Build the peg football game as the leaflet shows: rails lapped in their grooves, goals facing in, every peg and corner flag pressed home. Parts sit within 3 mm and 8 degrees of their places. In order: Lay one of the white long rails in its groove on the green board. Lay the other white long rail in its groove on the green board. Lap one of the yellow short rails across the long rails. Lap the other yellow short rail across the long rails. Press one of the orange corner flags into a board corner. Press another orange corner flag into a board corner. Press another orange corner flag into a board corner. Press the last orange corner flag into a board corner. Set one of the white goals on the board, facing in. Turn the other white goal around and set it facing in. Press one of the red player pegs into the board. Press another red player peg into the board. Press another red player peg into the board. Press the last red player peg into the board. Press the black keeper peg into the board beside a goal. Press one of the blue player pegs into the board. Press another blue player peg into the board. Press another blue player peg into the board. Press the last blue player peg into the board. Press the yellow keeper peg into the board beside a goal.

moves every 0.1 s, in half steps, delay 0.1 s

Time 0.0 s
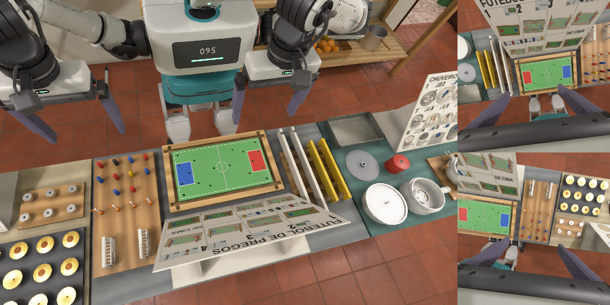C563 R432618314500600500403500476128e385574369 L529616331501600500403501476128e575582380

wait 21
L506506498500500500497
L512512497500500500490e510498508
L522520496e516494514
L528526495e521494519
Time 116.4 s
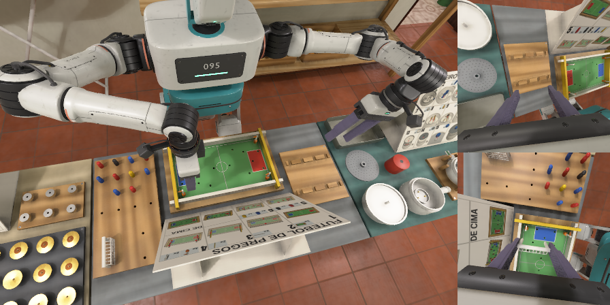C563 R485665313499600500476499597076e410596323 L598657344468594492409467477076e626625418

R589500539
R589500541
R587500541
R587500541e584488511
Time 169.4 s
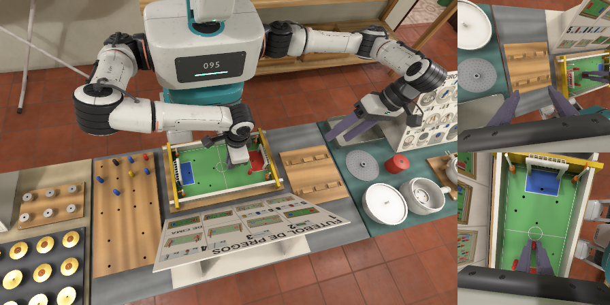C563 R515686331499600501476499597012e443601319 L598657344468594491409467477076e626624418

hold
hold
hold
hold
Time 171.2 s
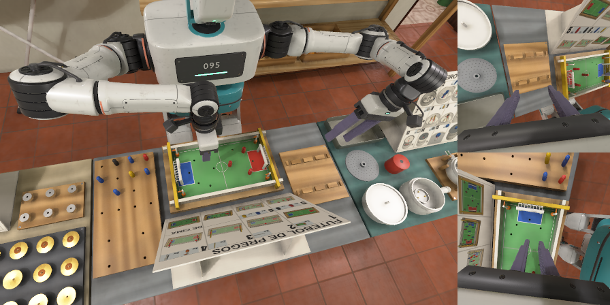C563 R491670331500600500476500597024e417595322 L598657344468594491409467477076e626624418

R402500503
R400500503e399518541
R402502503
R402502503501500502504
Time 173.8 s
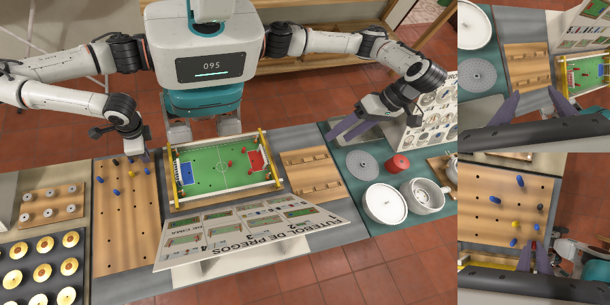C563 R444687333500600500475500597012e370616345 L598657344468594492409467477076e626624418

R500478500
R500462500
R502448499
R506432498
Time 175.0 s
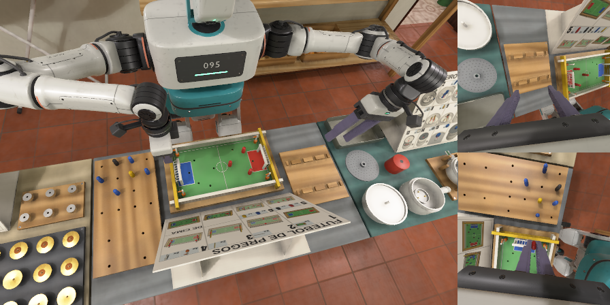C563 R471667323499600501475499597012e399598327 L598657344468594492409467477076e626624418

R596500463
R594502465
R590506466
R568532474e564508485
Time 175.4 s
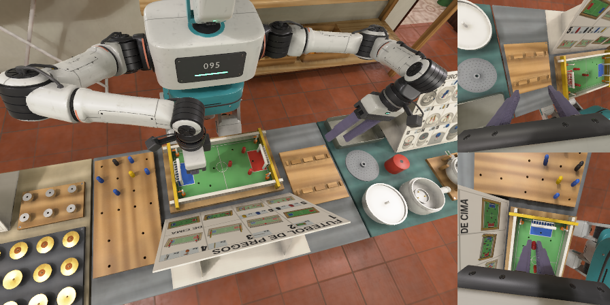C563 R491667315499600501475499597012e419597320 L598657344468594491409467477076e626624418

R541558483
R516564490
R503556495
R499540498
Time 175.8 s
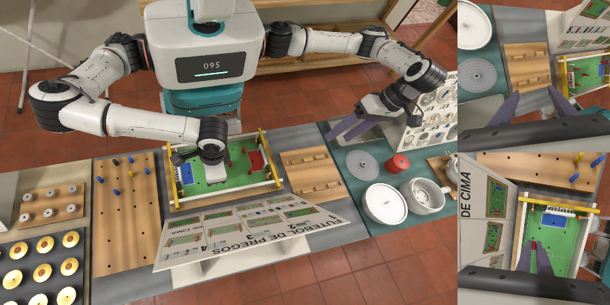C563 R499676312500600500475499597012e425600318 L598657344468594492409467477076e626624418

R500524500
R500512500
hold
hold
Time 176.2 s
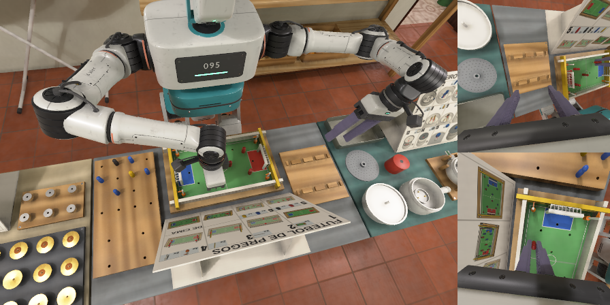C563 R499683312500600500475500597012e425603317 L598657344468594492409467477076e626624418

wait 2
R500500500
R500502500
R500504500
R500506500
R500506500
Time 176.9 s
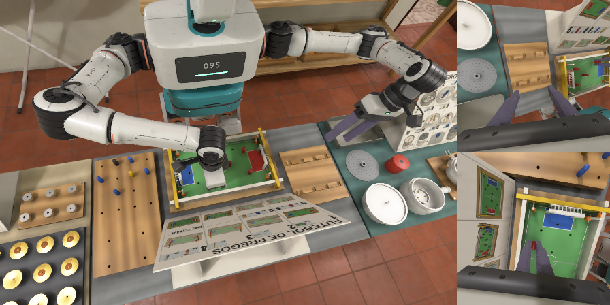C563 R499683312500600500475500597012e425604317 L598657344468594492409467477076e626624418

R500506500
R500506500
hold
R500504500
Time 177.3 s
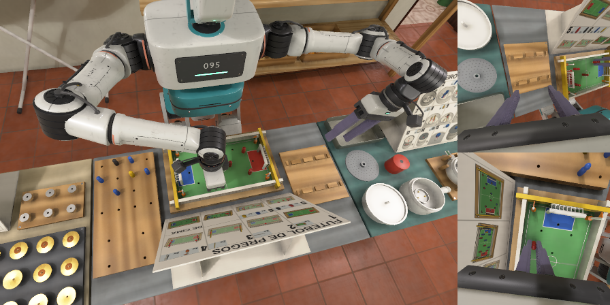C563 R499684312500600500475500597012e425604317 L598657344468594491409467477076e626624418

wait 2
R500506500
R500508500
R500510500
R500512500
R500512500
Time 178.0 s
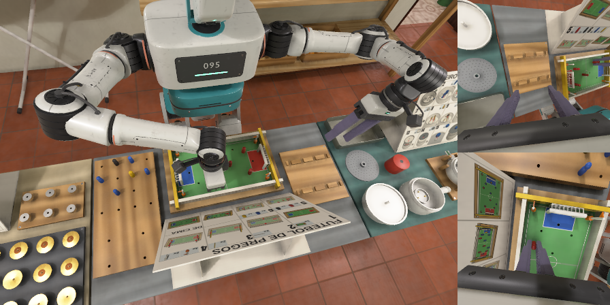C563 R499685312500600500475500597012e425604317 L598657344468594491409467477076e626624418

R500512500
hold
R500514500
hold
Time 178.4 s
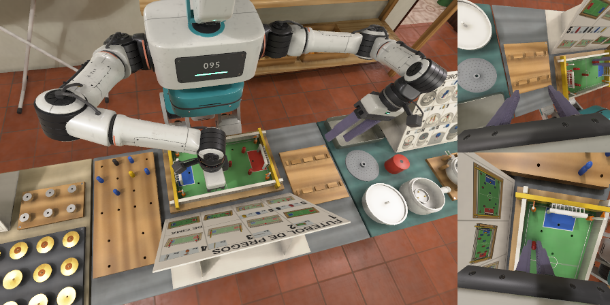C563 R499685312500600500475500597012e425605317 L598657344468594491409467477076e626624418

R500510500
R500512500
hold
R500512500
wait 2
R500500500500500500515
R500500500500500500508
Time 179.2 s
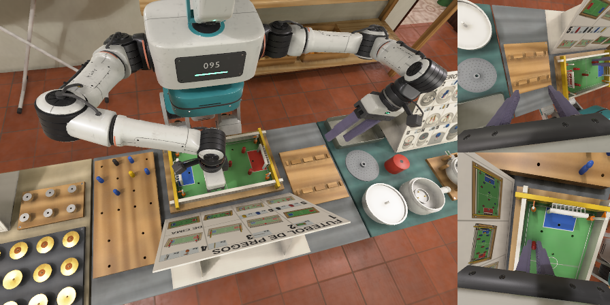C563 R499686312500600500475500597012e425605316 L598657344468594491409467477076e626624418

hold
hold
hold
hold
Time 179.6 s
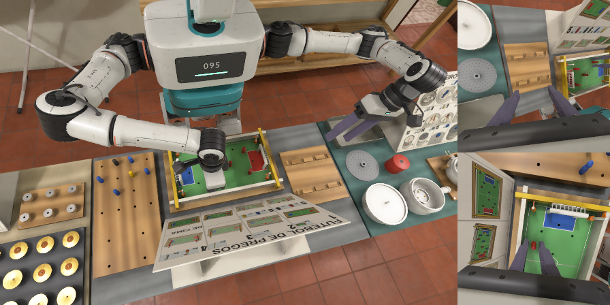C563 R499686312500600500475500597027e425605316 L598657344468594491409467477076e626624418

hold
hold
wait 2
R500490500
R498478501
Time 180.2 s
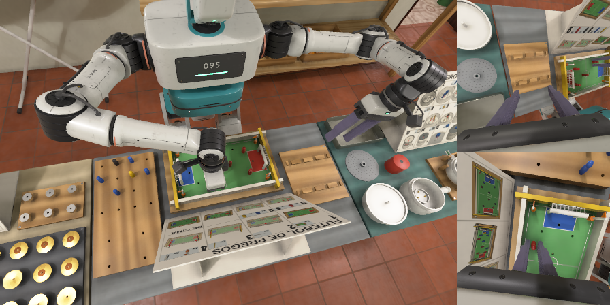C563 R499685312500600500475500597020e425605317 L598657344468594492409467477076e626624418

R498464501
R496452501
R485442504
R467444507500500500504
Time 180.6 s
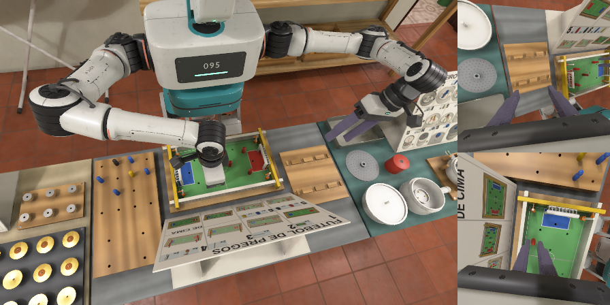C563 R498677312500600500475500597020e424602318 L598657344468594492409467477076e626624418

R438466510
R417488513
R405500516e411502525
R406500518
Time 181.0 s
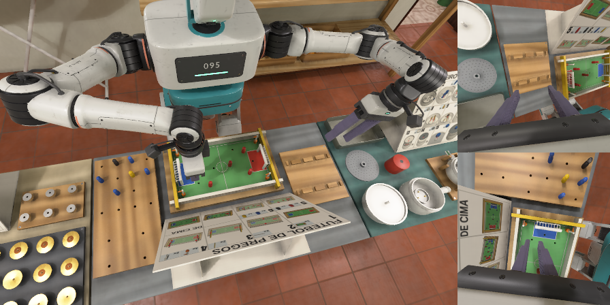C563 R484670315501600499475501597024e411599321 L598657344468594492409467477076e626624418

R406500518502502501500
R406500518
R406502518
R406502518
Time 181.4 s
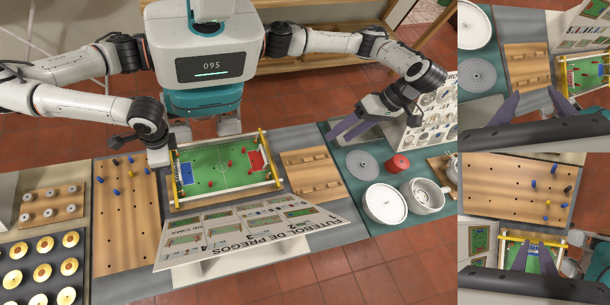C563 R460670320501600500476500597024e386604332 L598657344468594491409467477076e626624418

R405500516e422528559
R405500514
R405502516
R405502516501500504504
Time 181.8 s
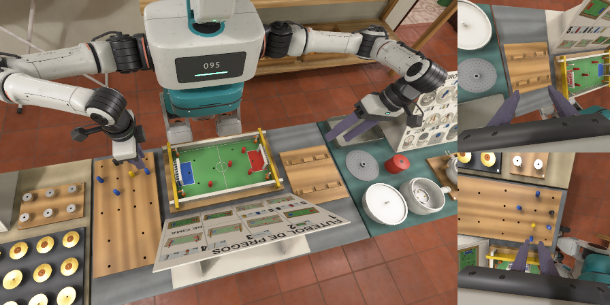C563 R440671324501600500476500597024e369613347 L598657344468594491409467477076e626624418

R405500516
R409506515
R435534513
R465560507501500502497
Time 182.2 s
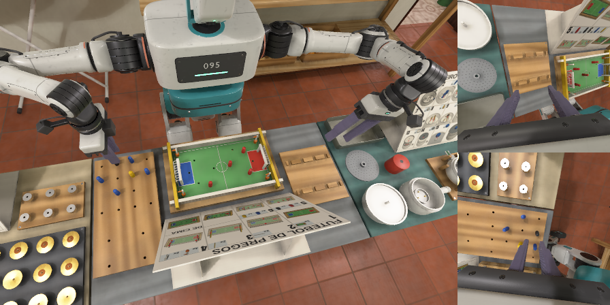C563 R423672327501600500476500597028e360622360 L598657344468594491409467477076e626624418

R486564502
R496554499
R500538500501500502507
R500522500
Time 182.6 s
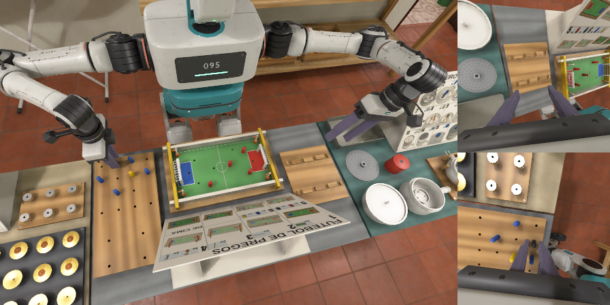C563 R420685327499600501476499597025e357628366 L598657344468594491409467477076e626624418

R500510500
hold
R500500500
hold
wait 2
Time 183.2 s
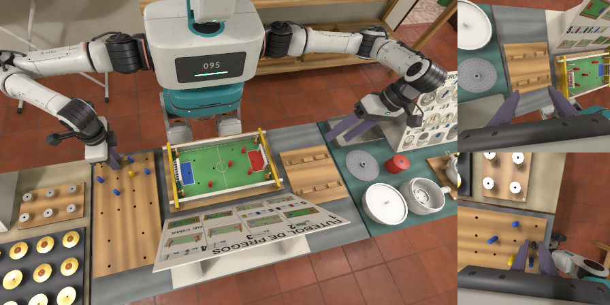C563 R420687327499600501476499597025e357628366 L598657344468594492409467477076e626624418

hold
R500500500500500500475
hold
hold
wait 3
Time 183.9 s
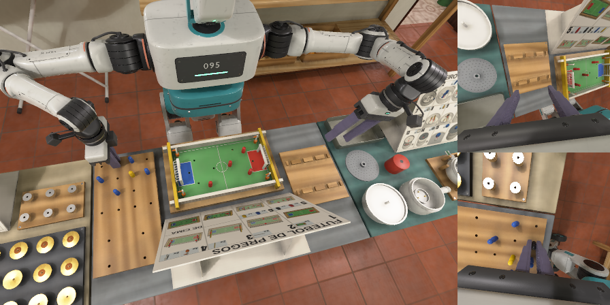C563 R420687327499600501476499597012e357628366 L598657344468594492409467477076e626624418

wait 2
R500490500
R498478501
R498462501
R502448499
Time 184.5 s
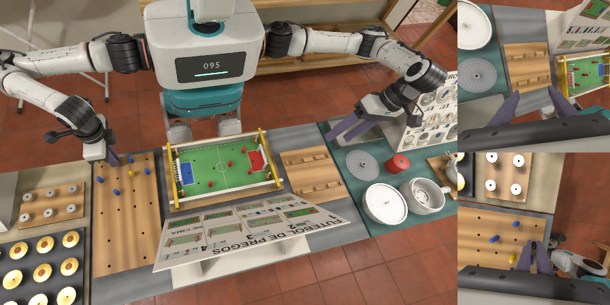C563 R420682328500600500476499597012e357628366 L598657344468594492409467477076e626624418

R506430500500500500500
R515424502
R547444504e523452455
R580472506
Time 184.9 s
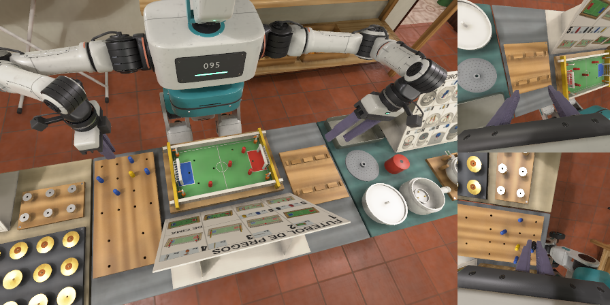C563 R425668328500600500476500597012e360621359 L598657344468594491409467477076e626625418

R597490506
R603500508
R604502510
R602502511
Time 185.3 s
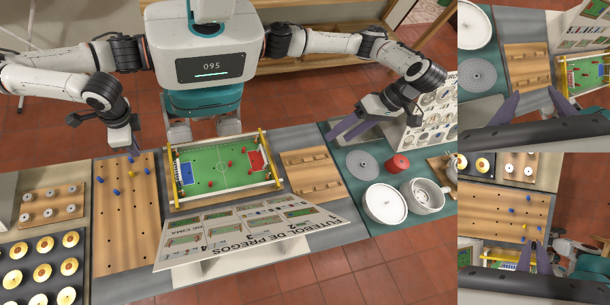C563 R447666329498600500476499597012e374607342 L598657344468594492409467477076e626625418

R601502509
R601502509e589454446
R601502509
R602502511
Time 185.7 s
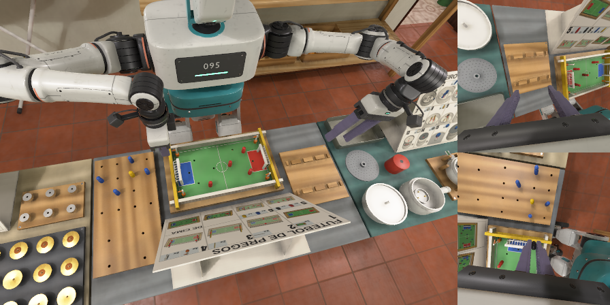C563 R466666331498600500476499597012e389599332 L598657344468594492409467477076e626624418

R602502511
R601502509e599478476
R603502506
R604500504
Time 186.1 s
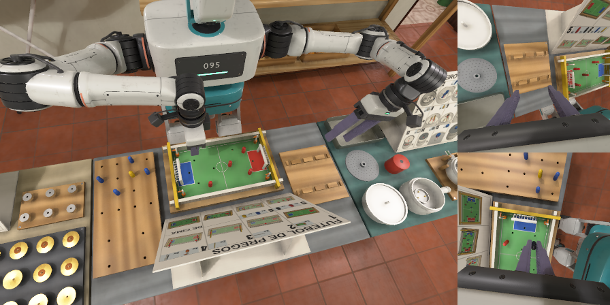C563 R487667333498600501476499597012e412592324 L598657344468594492409467477076e626624418

R603500506
R601500507
R601500507e595496508
R601500509
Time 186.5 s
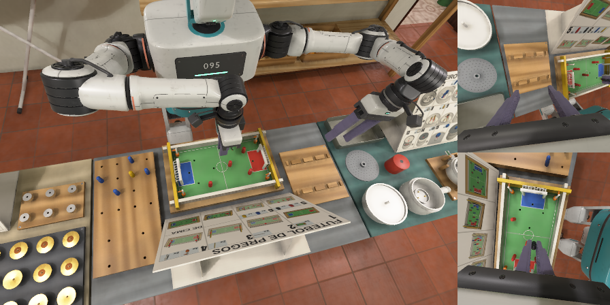C563 R510666334498600501476499597012e434591322 L598657344468594492409467477076e626624418

R601500509
R597506508
R574532506
R548558502
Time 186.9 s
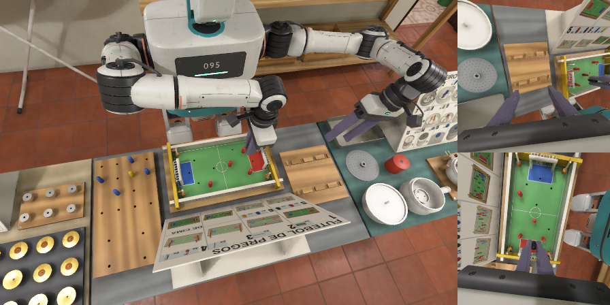C563 R530667336498600501476499597012e455593326 L598657344468594492409467477076e626624418

R522564498
R506556498
R500540500
R499526498
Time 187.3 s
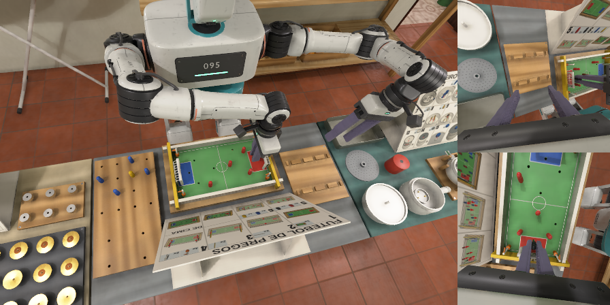C563 R535680336499600500476499597012e462599325 L598657344468594492409467477076e626624418

R500512500
hold
hold
hold
R499500498
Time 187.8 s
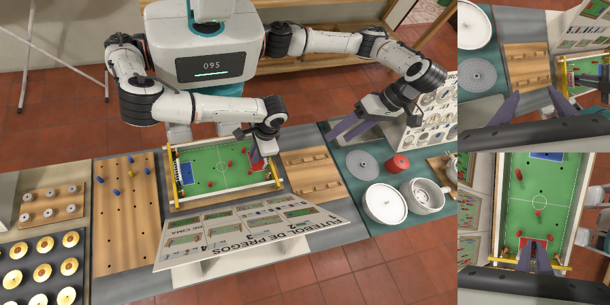C563 R535682336500600500476499597012e462601325 L598657344468594492409467477076e626624418

R501502498
hold
R502504499
R500504500
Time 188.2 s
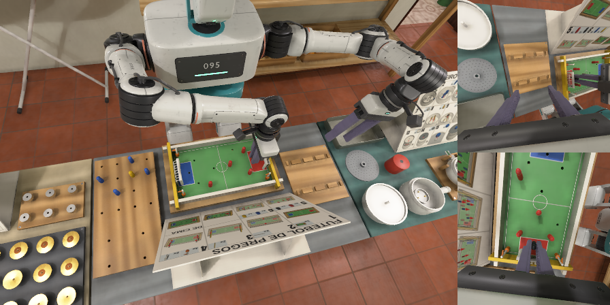C563 R535683336499600500476499597012e462601325 L598657344468594492409467477076e626624418

R500506500
R500506500
R501506502
hold
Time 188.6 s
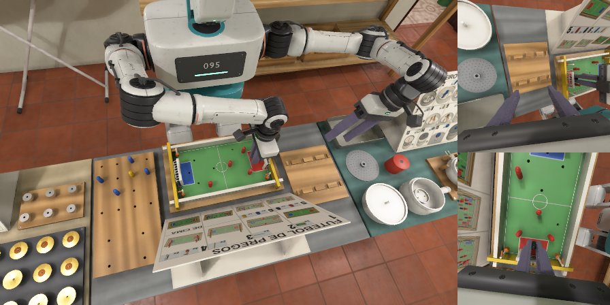C563 R535684336500600501476499597012e463601325 L598657344468594491409467477076e626624418

R500504500
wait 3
R500506500
R500510500
R500512500
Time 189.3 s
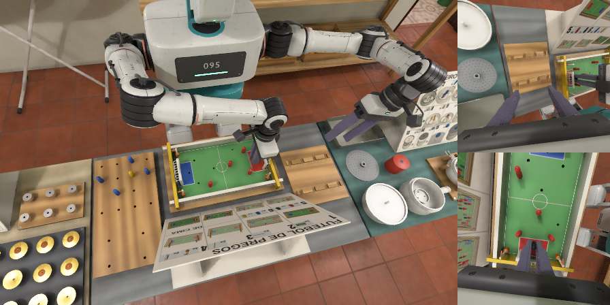C563 R535684336500600500476499597012e463602325 L598657344468594491409467477076e626624418

hold
R500510500
R500512500
hold
R500512500
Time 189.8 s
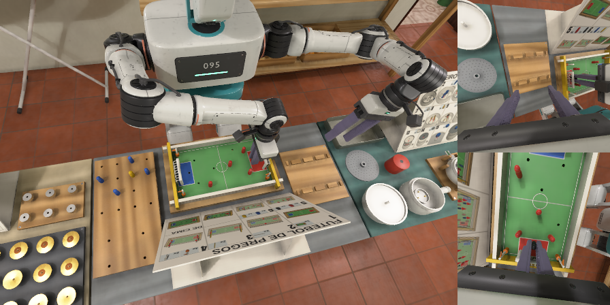C563 R535685336500600500476500597012e463602325 L598657344468594491409467477076e626624418

R500510500
R500510500
R500512500
hold
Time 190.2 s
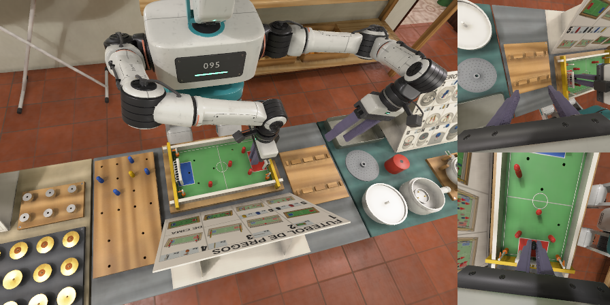C563 R535686336500600500476499597012e463602324 L598657344468594491409467477076e626624418

hold
R500500500500500500515
R500500500500500500508
hold
hold
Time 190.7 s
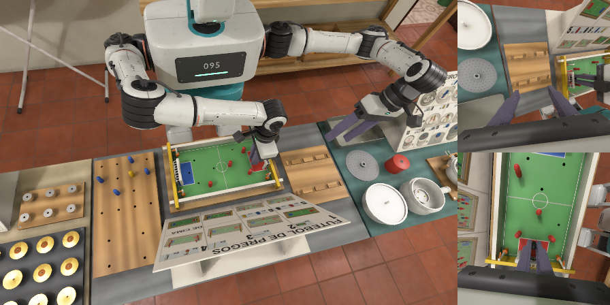C563 R535686336500600500476500597012e463602324 L598657344468594492409467477076e626624418

hold
hold
hold
R500488500
R500476500
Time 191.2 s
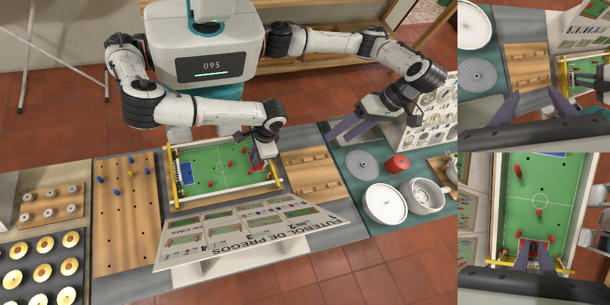C563 R535686336500600500476500597020e463602324 L598657344468594491409467477076e626624418

R500462500
R498452499
R484444496
R463446493
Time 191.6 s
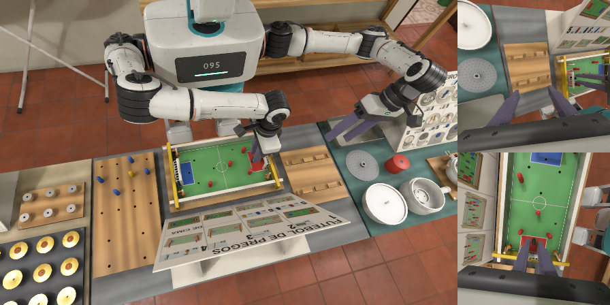C563 R534675336500600500476500597020e460597325 L598657344468594492409467477076e626624418

R436466485
R414488481
R406500479
R402502482501500502505
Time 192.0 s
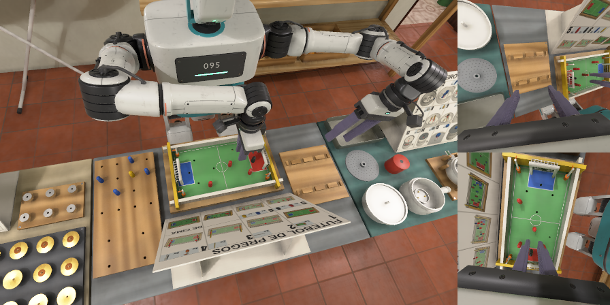C563 R519670333500600500476500597020e448594323 L598657344468594491409467477076e626624418

R402500482e405494493
R402500480
R404500479
R406502479501500502503
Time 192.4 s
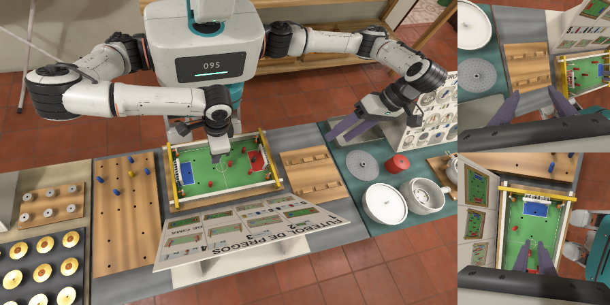C563 R496670328500600500476500597025e421594321 L598657344468594491409467477076e626624418

R404502479
R404500479e403514523
R404500479
R404500481
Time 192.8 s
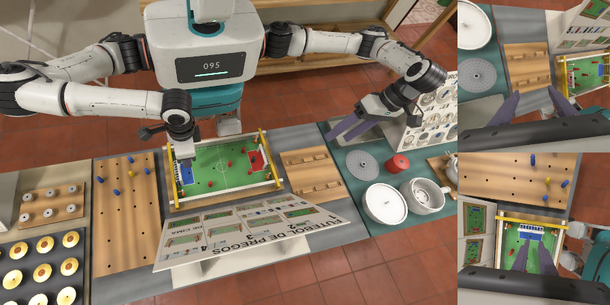C563 R475670324500600500476500597023e400598326 L598657344468594491409467477076e626625418

R402500482
R404500481e413528547
R404500479
R403500477501500502504
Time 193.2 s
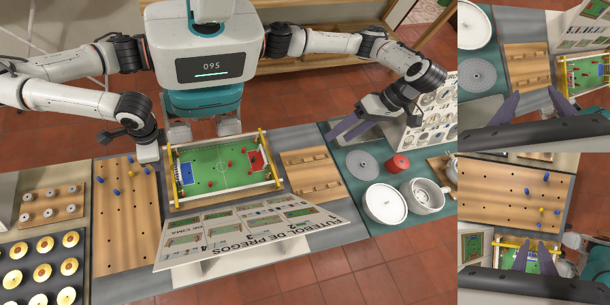C563 R456670321500600500476500597023e384604334 L598657344468594491409467477076e626625418

R403500477
R404500479
R404498479e447536559
R404498479499500502505
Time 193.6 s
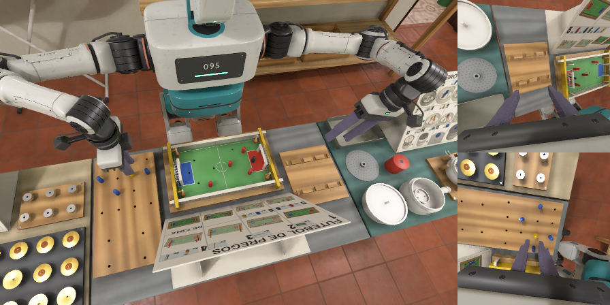C563 R435671317501600501476500597027e369613346 L598657344468594491409467477076e626625418

R404500479
R408508478499500502497
R434532484
R463558491501500502500
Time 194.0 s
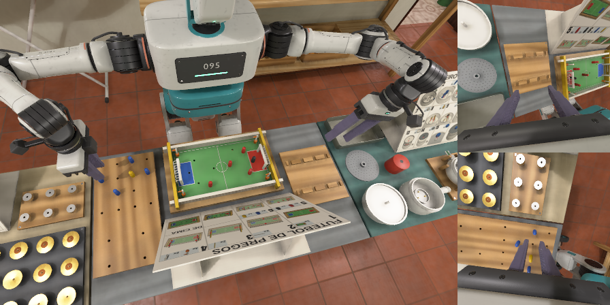C563 R414674313501600500476500597025e359624361 L598657344468594491409467477076e626625418

R484564494
R495554497
R499538498
R502522499
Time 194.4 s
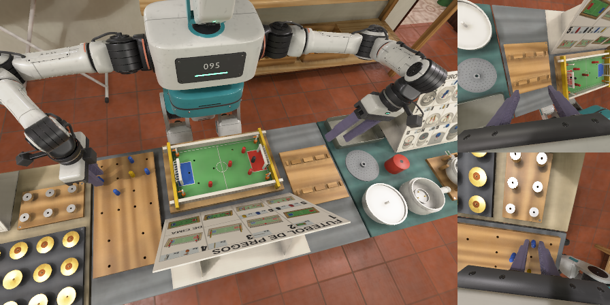C563 R412685312500600501476499597025e358627363 L598657344468594492409467477076e626625418

R500510500
hold
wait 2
R500500500500500500475
hold
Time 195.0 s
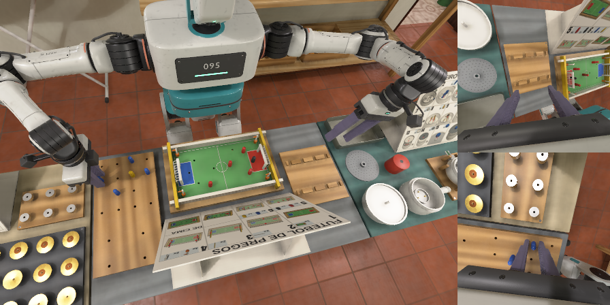C563 R412687312500600500476500597025e358627364 L598657344468594491409467477076e626625418

hold
hold
hold
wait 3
R500490500
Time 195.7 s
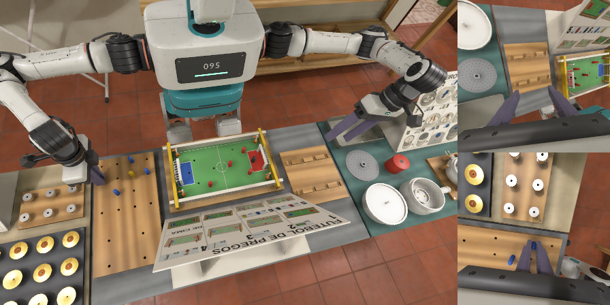C563 R412687312500600500476500597012e358627364 L598657344468594492409467477076e626625418

R500478500
R500462500
R500448500
R504434501
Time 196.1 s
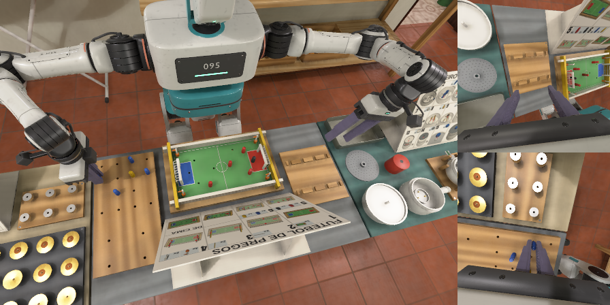C563 R412682312500600500476500597012e358627363 L598657344468594492409467477076e626625418

R512426505
R541444514e516464473
R572470525
R588488529
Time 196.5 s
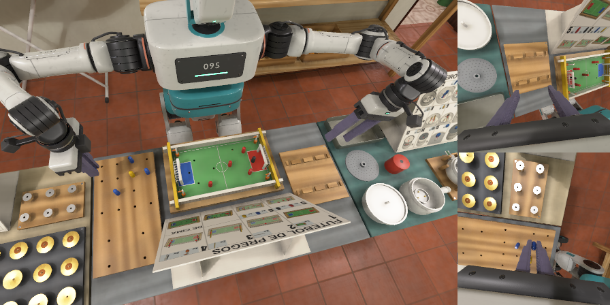C563 R416668313500600500476500597012e360622359 L598657344468594492409467477076e626625418

R590498530
R590502530
R593502532
R595502531
